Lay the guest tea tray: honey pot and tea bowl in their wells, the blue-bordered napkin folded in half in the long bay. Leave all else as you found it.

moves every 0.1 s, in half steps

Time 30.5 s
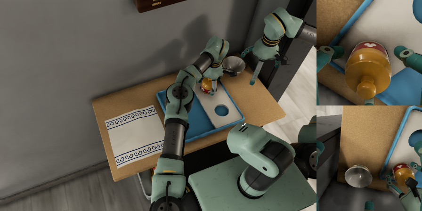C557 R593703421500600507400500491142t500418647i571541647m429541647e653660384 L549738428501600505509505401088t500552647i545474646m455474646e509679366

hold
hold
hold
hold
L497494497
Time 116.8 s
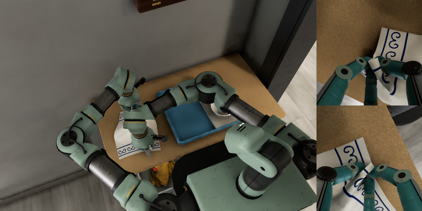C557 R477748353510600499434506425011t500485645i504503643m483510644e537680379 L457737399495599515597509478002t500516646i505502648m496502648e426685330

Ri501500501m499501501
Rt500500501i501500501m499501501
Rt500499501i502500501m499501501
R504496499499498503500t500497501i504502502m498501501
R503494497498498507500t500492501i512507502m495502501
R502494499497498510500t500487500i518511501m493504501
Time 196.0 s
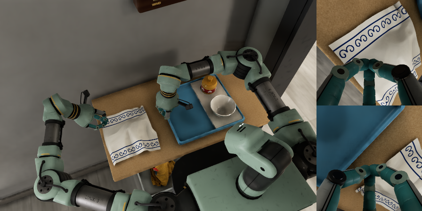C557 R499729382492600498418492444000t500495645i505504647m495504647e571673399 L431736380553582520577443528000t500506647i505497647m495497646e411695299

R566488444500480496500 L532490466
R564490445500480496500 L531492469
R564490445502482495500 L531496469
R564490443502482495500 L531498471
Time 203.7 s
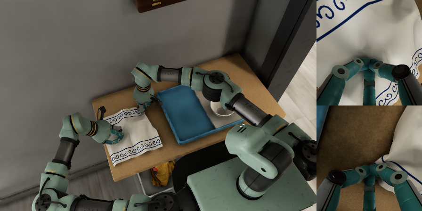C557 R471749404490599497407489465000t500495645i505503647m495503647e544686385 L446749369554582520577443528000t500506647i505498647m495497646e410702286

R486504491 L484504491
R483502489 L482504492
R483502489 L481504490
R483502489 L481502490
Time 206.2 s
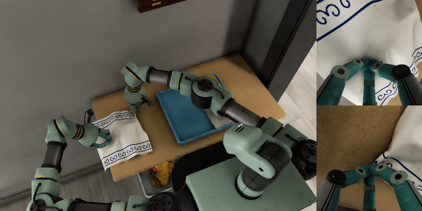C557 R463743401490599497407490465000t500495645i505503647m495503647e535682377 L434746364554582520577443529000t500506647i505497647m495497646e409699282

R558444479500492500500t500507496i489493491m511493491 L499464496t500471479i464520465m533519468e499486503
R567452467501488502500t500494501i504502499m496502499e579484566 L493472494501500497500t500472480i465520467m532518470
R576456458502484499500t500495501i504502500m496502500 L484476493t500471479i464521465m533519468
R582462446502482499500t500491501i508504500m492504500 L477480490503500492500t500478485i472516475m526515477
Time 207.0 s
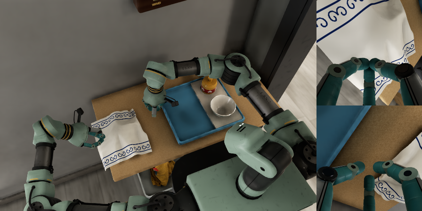C557 R487730388490600498414490449018t500482646i514508646m486509646e563675396 L428739362560577522572436527002t500509646i508496646m492496646e408696280

R585484443501480497500t500496500i504502500m496502500 L459490484508500482500t500504500i504497500m496498500
R580486447501482497500t500491500i508504500m492504500 L463492482506500483500t500508500i508496500m492496500
R578488448500482496500t500496500i504502500m496502500 L466494485506500483500t500503500i503498500m497498500
R577490449500482496500t500492500i507504500m493504500 L471498486507500484500t500507500i507496500m493496500
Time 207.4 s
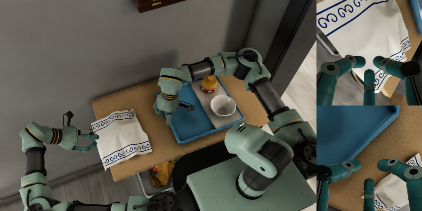C557 R500728379492600498420492440033t500475646i521512646m479512646e572674399 L421738359567570525565428525017t500517647i514492646m486492646e408696279

R577492449500482496500t500497500i504502500m496502500 L473502487507500484500t500504500i504498500m497498500
R578492448500484496500t500492500i508505500m492505500 L476510488507500484500t500508500i507496500m493496500
R580490445502484495500t500496500i504502500m496502500 L477514490507500484500t500503500i503498500m497498500
R580488447502484495500t500491500i508505500m492505500 L479522489505500485500t500508500i507496500m492495500
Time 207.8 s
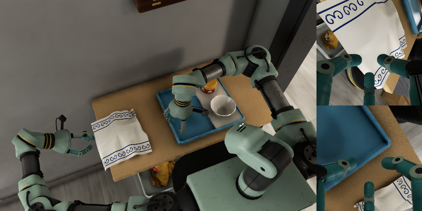C557 R512727370494600498426494433047t500468646i527516646m472516646e579673401 L417739358574562527558422522030t500524647i520489646m480489646e408698280

R580490447502484493500t500496500i503502500m497502500 L479526491505500485500t500503500i503498500m496498500
R580492447502484493500t500490500i509505500m491505500 L482532492505500485500t500510500i509495500m491495500
R578494446502484493500t500497500i503502500m497502500 L484534491505500485500t500503500i504498500m497498500
R567494452502486495500t500492500i507504500m493504500 L486532492506500487500t500508500i507496500m493496500
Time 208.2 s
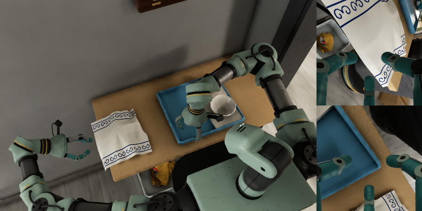C557 R525726362498600499433498426063t500460647i534520646m466520646e584671402 L413744356579555529551416519046t500531647i527485646m473485646e409701283

R554496462502488495500 L491526493
R534498478 L496516495502500495500
R519498488
hold
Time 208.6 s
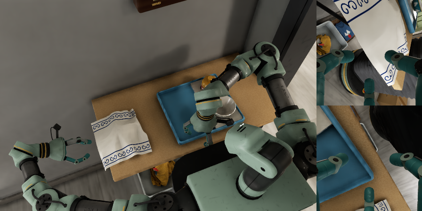C557 R532725357500600500436500423072t500455647i538522646m462522646e585670402 L411748356581550530547414518055t500536647i531482646m469482646e410703286

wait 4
R502498499
hold
hold
R502498499 L506498498502500499500
L506502500503500497500
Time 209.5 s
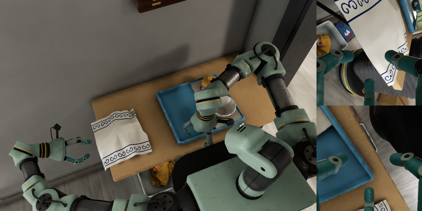C557 R532725357500600500436500423073t500455647i538522646m462522646e585670402 L411748356581550530547414518056t500536647i531482646m469482646e410703286

L507506502504500494500t500499500m501500500
L508510503503500492500
L510510503503500492500
L511512500503500492500
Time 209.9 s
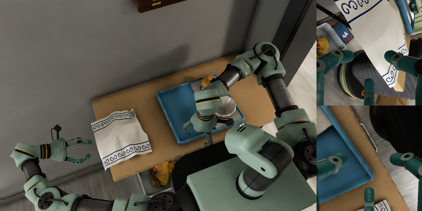C557 R532725357500600500436500423073t500455647i538522646m462522646e585670402 L412749356583547531544412516055t500535647i531482646m469482646e411705288

L511512500503500492500
L509512501503500492500i499500500
L511510502503500492500
L511508502502500493500
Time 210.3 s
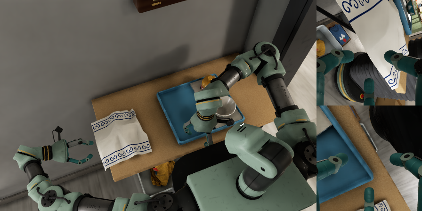C557 R532725357500600500436500423073t500455647i538522646m462522646e585670402 L413752357585542531540409514055t500535647i530482646m470482646e412707290

L513506501502498495500
L513504501502498495500t500499500
L516504502t500495499i495503499m505503499
L517500504501500497500t500499500i500501500m500501500
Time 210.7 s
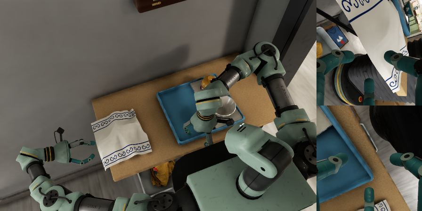C557 R532725357500600500436500423073t500455647i538522646m462522646e585670402 L415753357586539533537408514053t500534647i529483646m470483646e412709290

L517498506m500501500
L517498506i501499501
L519498505m500499500
L519498503
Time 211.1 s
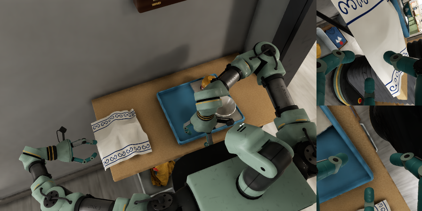C557 R532725357500600500436500423073t500455647i538522646m462522646e585670402 L417753359586539532536408513052t500534647i529483647m471484646e412710289

L519498503
L519498503i500501500
L519498503
L519498503
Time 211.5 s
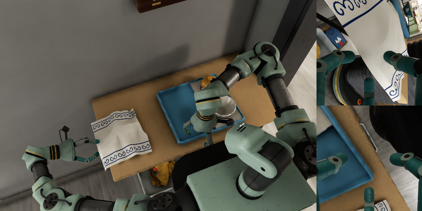C557 R532725357500600500436500423073t500455647i538522646m462522646e585670402 L419754359586539532536408513051t500534647i529483647m471483646e412710288

L519496503
L517496504
L517496504
L517496504
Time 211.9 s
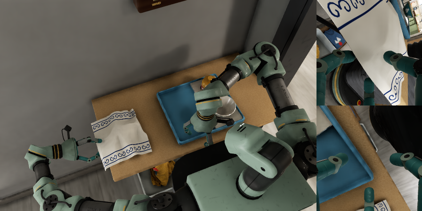C557 R532725357500600500436500423073t500455647i538522646m462522646e585670402 L422754360586539532536408513051t500534647i529484647m471483646e412711287

L517496504
L516496502
hold
hold
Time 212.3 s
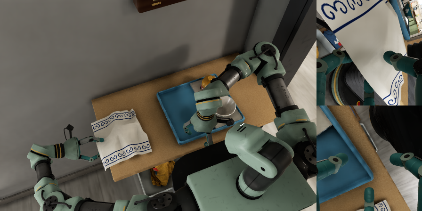C557 R532725357500600500436500423073t500455647i538522646m462522646e585670402 L424754361586539532536408513051t500534647i529484647m471483646e412711286

hold
hold
Lt500495500i496502500m503502501
hold
Lm504503500
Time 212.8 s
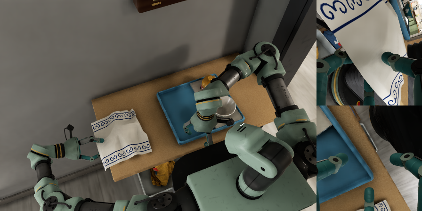C557 R532725357500600500436500423073t500455647i538522646m462522646e585670402 L424754361586539532536408513046t500530647i527485647m473484647e412711286

Lt500493498i491505497m508505497
Lt500497500i497502500m503502500
L504494499t500493498i491505497m509505497
Lt500483493i480511490m521512490
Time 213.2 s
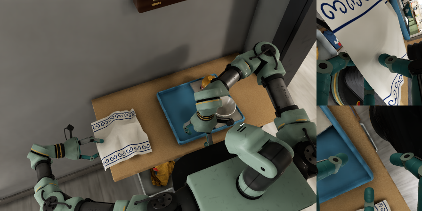C557 R532725357500600500436500423073t500455647i538522646m462522646e585670402 L424754361586539532536408513030t500524645i519489645m480488645e412711286

Lt500497499i496502499m504502499
Lt500491497i489506495m511506495
Lt500506505i508495506m492495506
Lt500498500i496502499m504502499
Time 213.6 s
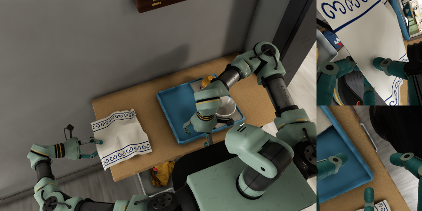C557 R532725357500600500436500423073t500455647i538522646m462522646e585670402 L424753361586539532536408513014t500517644i512493643m488493643e412711285

L504496499t500489495i486508492m514508492
Lt500503502i505497503m495497503
Lt500503503i506497505m494497505
L506496498t500503502i503498503m497498503
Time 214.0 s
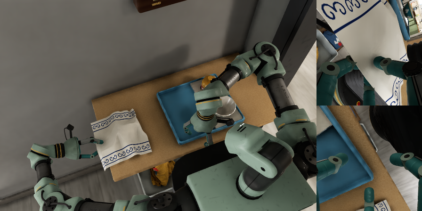C557 R532725357500600500436500423073t500455647i538522646m462522646e585670402 L424753361586539532536408513013t500516645i511493644m489493644e412711285

Lt500486493i483510490m516510490
Lt500476486i471517477m529517477
Lt500482490i478513484m521513484
Lt500489495i486508491m513508492
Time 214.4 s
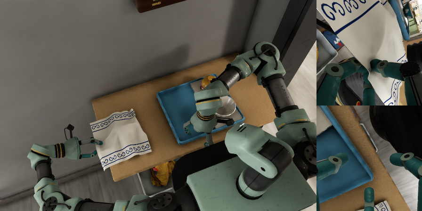C557 R532725357500600500436500423073t500455647i538522646m462522646e585670402 L424753361586539532536408513000t500510642i504497641m496497641e412711285

Lt500482489i478513482m521513483
L504494499t500479486i475515477m524514478
Lt500478485i474515476m525515477
hold
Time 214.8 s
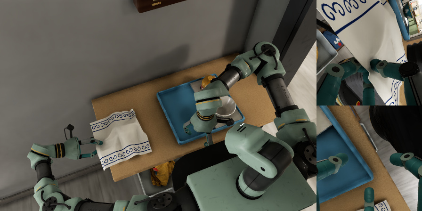C557 R532725357500600500436500423073t500455647i538522646m462522646e585670402 L424753361586539532536408513000t500510643i504497642m496497641e412711285

hold
L504496499
hold
hold
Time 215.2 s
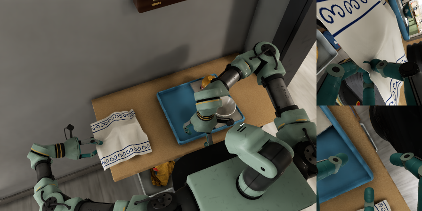C557 R532725357500600500436500423073t500455647i538522646m462522646e585670402 L424753361586539532536408513000t500510643i504497642m497497641e412711285

hold
hold
L504496499
hold
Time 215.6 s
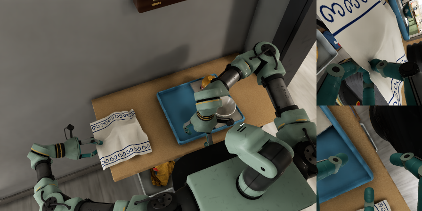C557 R532725357500600500436500423073t500455647i538522646m462522646e585670402 L424753361586539532536408513000t500510643i504498642m497497641e412711285

hold
Lt500477485
hold
hold
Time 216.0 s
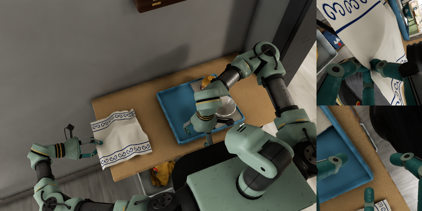C557 R532725357500600500436500423073t500455647i538522646m462522646e585670402 L424753361586539532536408513000t500510643i505497642m497497641e412711285

Li473515475
Lm524516477
hold
Lt500477484
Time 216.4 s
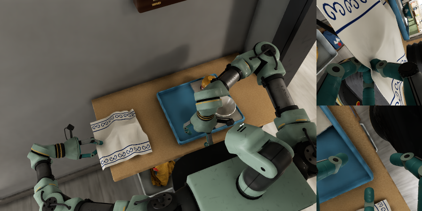C557 R532725357500600500436500423073t500455647i538522646m462522646e585670402 L424753361586539532536408513000t500510643i505498642m497497641e412711285

hold
hold
hold
hold
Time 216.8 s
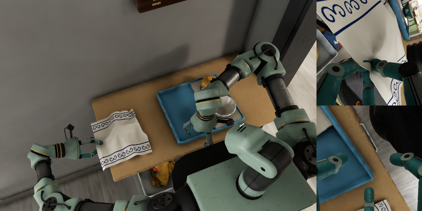C557 R532725357500600500436500423073t500455647i538522646m462522646e585670402 L424753361586539532536408513000t500510644i506498642m497497641e412711285

hold
hold
hold
Li472515474
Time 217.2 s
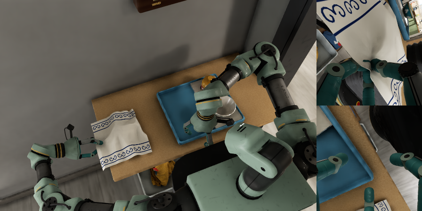C557 R532725357500600500436500423073t500455647i538522646m462522646e585670402 L424753361586539532536408513000t500510643i506498643m497497641e412711285

hold
hold
Lm524516477
hold
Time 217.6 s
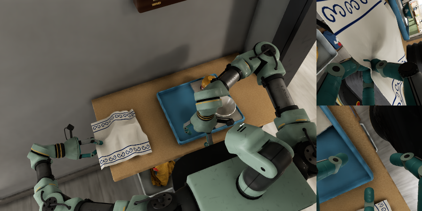C557 R532725357500600500436500423073t500455647i538522646m462522646e585670402 L424753361586539532536408513000t500509643i506498643m498497641e412711285

Li471515473
hold
hold
hold
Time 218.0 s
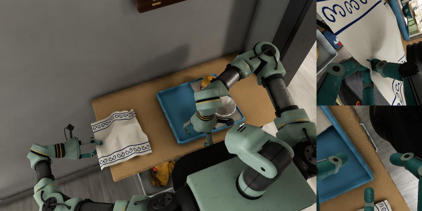C557 R532725357500600500436500423073t500455647i538522646m462522646e585670402 L424753361586539533536408513000t500509643i507498643m498497641e412711285

hold
hold
hold
hold
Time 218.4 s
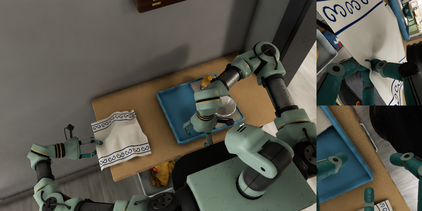C557 R532725357500600500436500423073t500455647i538522646m462522646e585670402 L424753361586539532536408513000t500509643i507498643m498497641e412711285

hold
hold
hold
hold
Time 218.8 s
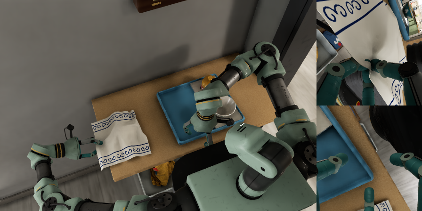C557 R532725357500600500436500423073t500455647i538522646m462522646e585670402 L424753361586539532536408513000t500509643i507498643m498497641e412711285

hold
hold
hold
R504498499t500499500i501501500m499501500 L504486499498502505500
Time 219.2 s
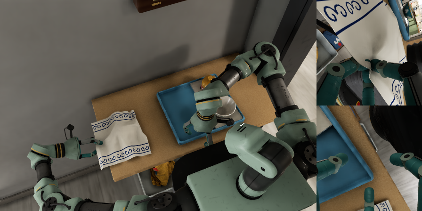C557 R532725357500600500436500423073t500455647i538522646m462522646e585670402 L425753361586539532536408513000t500509643i507498643m498497641e412711285

R506498500500502500500t500498500i502501500m498501500 L504474499497502510500t500481488i475512479m520513483
R512498497500504500500 L504454500493502516500t500484491i478510483m516511487
R516496496500506500500t500497500i503502500m497502500 L507442502493500520500t500487493i481509486m513510490
R517496495500508500500t500498500 L511430502492500523500t500488494i483508488m511509492
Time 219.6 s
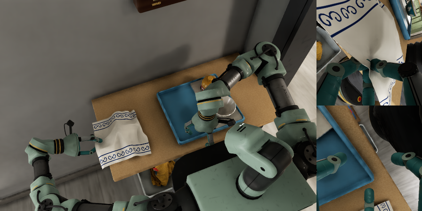C557 R533725357500600500435500424078t500453647i541523646m459523646e586671402 L425747361583547530544412516000t500510644i507498644m497497641e411707283

R518494497500508500500t500497500i503502500m497502500 L513428501492500524500t500489494i484507489m510508493
R518496497500508500500 L517428504491500525500t500490495i485506490m509507494
R518496497500508500500t500497500i502501500m498501500 L519428503491500525500i486506491
R518496497500506500500i502501500m498501500 L521430505491500525500t500491495m508507494
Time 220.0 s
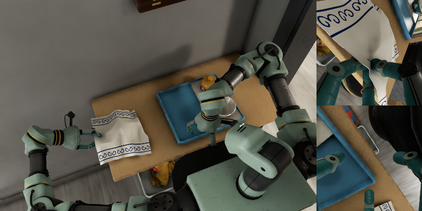C557 R535725357500600500432500427083t500450646i543525646m457525646e588671403 L426737362577558528555419520000t500510644i507498644m497497641e409700280

R516496498500508500500t500498500i503501500m497501500 L524432506491500525500i487506492m508506495
R516496498i502501500m498501500 L529434508491500525500
R516496496500508500500t500497500i503501500m497501500 L531434509491500525500i487505492
R517496495500508500500t500498500i502501500m498501500 L535434512491500525500
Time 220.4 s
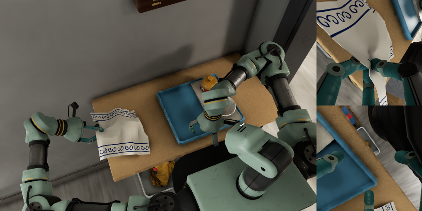C557 R538725357500600500429500430089t500448647i545526646m455526646e590671403 L431726363566571524567430524000t500510644i507498644m497497642e408694280

R517494495500508500500t500497500i502502500m498502500 L537434513490500523500t500491495
R518496497500508500500 L540436514492500523500t500492496
R518496497t500497500i502502500m498502500 L543440516492500523500m507506496
R518496497500506500500i502501500m498501500 L543444516492500524500
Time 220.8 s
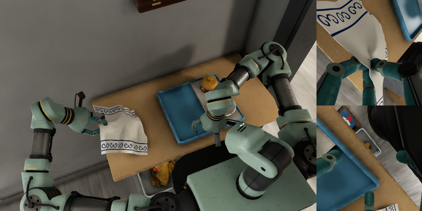C557 R540724356500600500426500433093t500445647i547527646m453527646e592671403 L435717365557579521574439527000t500510644i507498644m497497642e408689285

R517496495501506502500t500497500i503501500m497501500 L543446516492500524500
R516496496501508502500 L544446515492500523500t500491495m508506495
R516496496500508500500t500498500i503501500m497501500 L546448514492500523500
R516496498500508500500i502501500 L547448516490500523500
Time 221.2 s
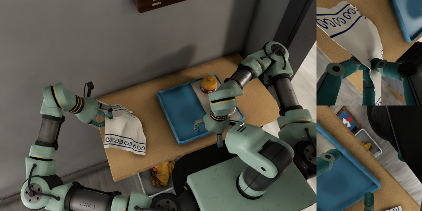C557 R543724356500600500423500436099t500442647i550529646m450529646e593672403 L443708368545588516582452530000t500510645i507498644m497497642e409684293

R518498497500508500500t500497500i503502500m498502500 L548450518490500523500
R518498497500508500500t500498500i502501500m498501500 L548448520492500523500
R518498497500508500500t500497500i502502500m498502500 L551450521492500523500
R517496495500506500500m498501500 L553452520493500520500
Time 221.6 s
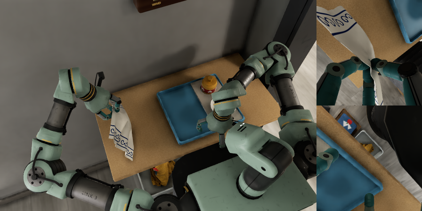C557 R545724356500600500421500439104t500440647i552530647m448530647e595672403 L449702371535593512587463532000t500510645i507498644m497497642e412677303

R517496495500506500500t500497500i502501500m497501500 L555454519493500520500
R517496495500506500500t500498500i502501500m498501500 L555456519493500520500
R518496497500508500500t500497500i503501500m497501500 L556458517493500520500
R518494497500508500500m498501500 L554460518494500517500
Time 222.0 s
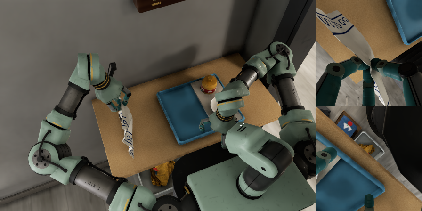C557 R548723355500600500418500442109t500437647i554531647m446531647e597672404 L457695374524597508591475534000t500510645i507498644m497497642e416668312

R518494497500508500500t500498500i503501500m498502500 L557462519494500517500
R516494496500508500500i502501500 L556464521495500515500
R516496496t500498500i502502500m498502500 L557466521493500516500
R512496497500506500500t500498500m498501500 L558466522495500515500
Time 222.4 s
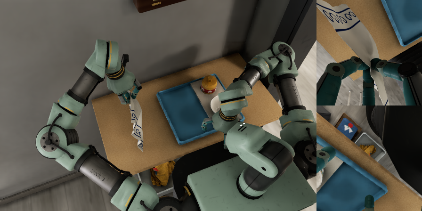C557 R550723355500600500416500446114t500435647i557533647m444533647e599672404 L467689378514599504593485534000t500510645i507498644m497497642e423660321

L557468521495500515500
L543476516
hold
R501498497
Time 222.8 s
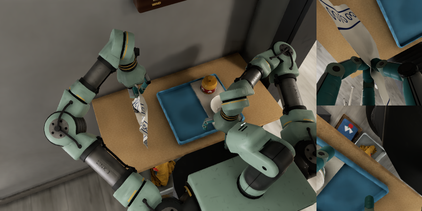C557 R551723355500600500415500447116t500434647i557533647m443533647e599672404 L473685381508600502593491535000t500510645i507498644m497497642e429654327

hold
hold
hold
hold
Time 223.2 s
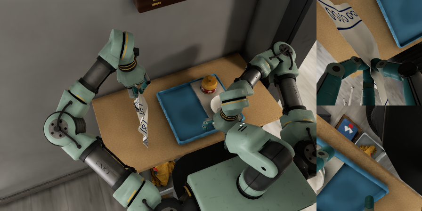C557 R551723355500600500415500447116t500434647i557533647m443533647e599672404 L473685381509600503593491535000t500510645i507498644m497497642e429654328

hold
L501500497
hold
hold
